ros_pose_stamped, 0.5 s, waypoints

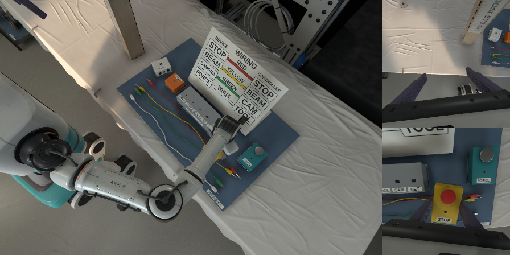R 420 -567 88, 0 0 -100, -44 -90 0, 75. L 408 335 365, 29 0 -96, 0 -100 0, 128. Base. Camera 153 -604 976, 30 20 -93, 56 -83 0
right_pose: {position: {x: 0.4202, y: -0.5665, z: 0.0884}, orientation: {x: 0.974, y: -0.225, z: -0.002, w: 0.000}}
right_gripper: {position: 0.0747}
left_pose: {position: {x: 0.4084, y: 0.3355, z: 0.3648}, orientation: {x: -0.989, y: 0.000, z: -0.147, w: 0.001}}
left_gripper: {position: 0.1280}
base: {forward: 0.0000, left: 0.0000, turn_left: 0.000}

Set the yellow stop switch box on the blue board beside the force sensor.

right_pose: {position: {x: 0.4968, y: -0.5988, z: 0.0915}, orientation: {x: 0.989, y: -0.145, z: -0.002, w: 0.003}}
right_gripper: {position: 0.0645}
left_pose: {position: {x: 0.4080, y: 0.3361, z: 0.3646}, orientation: {x: -0.989, y: 0.000, z: -0.147, w: 0.000}}
base: {forward: -0.0002, left: 0.0000, turn_left: 0.000}
